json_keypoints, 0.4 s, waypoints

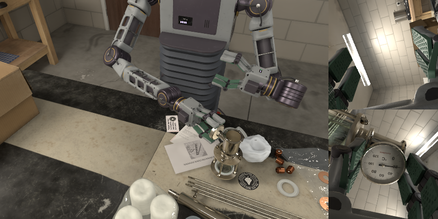R 612 214 900, 50 87 0, -7 4 100, 59. L 481 189 1057, -8 -99 15, -1 -15 -99, 85. Camera 1214 255 1515, -70 -25 -67, -34 94 0
{"right": {"points": [552.3, 110.2, 899.8, 614.7, 212.8, 860.3, 609.6, 215.8, 939.0]}, "left": {"points": [491.0, 306.9, 1039.4, 480.5, 180.9, 1005.5, 481.6, 196.5, 1109.1]}}

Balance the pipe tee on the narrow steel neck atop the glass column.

{"right": {"points": [551.9, 109.5, 898.3, 613.9, 212.2, 863.2, 609.5, 214.9, 932.7]}, "left": {"points": [491.2, 307.0, 1039.5, 480.7, 181.0, 1005.5, 481.8, 196.5, 1109.1]}}
